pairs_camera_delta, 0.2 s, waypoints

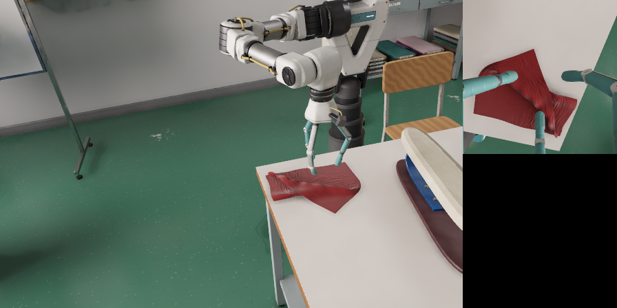R 255 25 1064, 13 83 54, -99 5 15, 72, tips 0 -43 200, 37 21 200, -36 21 200. Base. Camera 787, -13 -84 -53

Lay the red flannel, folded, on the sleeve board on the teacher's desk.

position x=+2 y=+14 z=+8 rotation rx=+0.4 ry=+2.1 rz=+1.3 grip=-10 thumb thumb_x=+0 thumb_y=+5 thumb_z=+0 index index_x=-5 index_y=-3 index_z=+0 middle middle_x=+4 middle_y=-2 middle_z=+0 | base forward=+0 left=+0 turn_left=+0.0
